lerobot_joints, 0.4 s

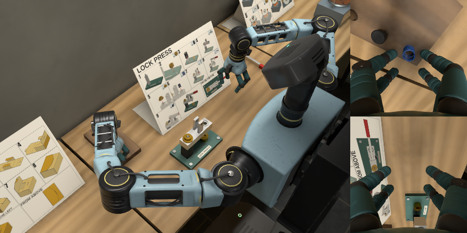R joints 97 69 -93 127 94 -91 -122, 382 -239 143, 0 0 -100, -100 0 0, 56, tips 19 -36 131, 19 36 131, -19 35 131, -19 -36 131. L joints 95 52 -110 90 93 -74 65, 514 285 46, 1 1 -100, -88 -47 -1, 36, tips 19 26 131, 19 -26 131, -19 -26 131, -19 26 131. Torso joints 654. Base. Camera -129 648 1156, 43 -46 -78, -73 -68 0
{"right_j1.pos": 97.0, "right_j2.pos": 68.9, "right_j3.pos": -93.1, "right_j4.pos": 127.0, "right_j5.pos": 94.0, "right_j6.pos": -91.3, "right_j7.pos": -122.2, "right_grip.pos": 50, "right_thumb_x.pos": 18.6, "right_thumb_y.pos": -36.2, "right_thumb_z.pos": 131.1, "right_index_x.pos": 18.6, "right_index_y.pos": 35.8, "right_index_z.pos": 131.2, "right_middle_x.pos": -18.6, "right_middle_y.pos": 35.5, "right_middle_z.pos": 130.9, "right_ring_x.pos": -18.6, "right_ring_y.pos": -35.6, "right_ring_z.pos": 130.9, "left_j1.pos": 94.9, "left_j2.pos": 52.3, "left_j3.pos": -109.6, "left_j4.pos": 90.1, "left_j5.pos": 92.5, "left_j6.pos": -74.1, "left_j7.pos": 65.3, "left_grip.pos": 32, "left_thumb_x.pos": 18.8, "left_thumb_y.pos": 26.0, "left_thumb_z.pos": 131.2, "left_index_x.pos": 18.6, "left_index_y.pos": -26.0, "left_index_z.pos": 131.3, "left_middle_x.pos": -18.6, "left_middle_y.pos": -26.3, "left_middle_z.pos": 130.9, "left_ring_x.pos": -18.6, "left_ring_y.pos": 26.0, "left_ring_z.pos": 130.9, "t1.pos": 653.5, "forward.pos": 0.0, "left.pos": 0.0, "turn_left.pos": 0.0}

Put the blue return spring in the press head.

{"right_j1.pos": 97.1, "right_j2.pos": 68.9, "right_j3.pos": -93.1, "right_j4.pos": 126.9, "right_j5.pos": 94.0, "right_j6.pos": -91.3, "right_j7.pos": -122.2, "right_grip.pos": 50, "right_thumb_x.pos": 18.6, "right_thumb_y.pos": -35.6, "right_thumb_z.pos": 130.9, "right_index_x.pos": 18.6, "right_index_y.pos": 35.7, "right_index_z.pos": 131.1, "right_middle_x.pos": -18.6, "right_middle_y.pos": 35.5, "right_middle_z.pos": 130.8, "right_ring_x.pos": -18.6, "right_ring_y.pos": -35.9, "right_ring_z.pos": 131.0, "left_j1.pos": 94.8, "left_j2.pos": 52.3, "left_j3.pos": -109.6, "left_j4.pos": 90.2, "left_j5.pos": 92.4, "left_j6.pos": -73.9, "left_j7.pos": 65.4, "left_grip.pos": 23, "left_thumb_x.pos": 18.8, "left_thumb_y.pos": 21.0, "left_thumb_z.pos": 131.2, "left_index_x.pos": 18.6, "left_index_y.pos": -20.0, "left_index_z.pos": 131.3, "left_middle_x.pos": -18.6, "left_middle_y.pos": -21.3, "left_middle_z.pos": 130.9, "left_ring_x.pos": -18.6, "left_ring_y.pos": 21.0, "left_ring_z.pos": 130.9, "t1.pos": 653.5, "forward.pos": -0.1, "left.pos": -0.1, "turn_left.pos": 0.0}
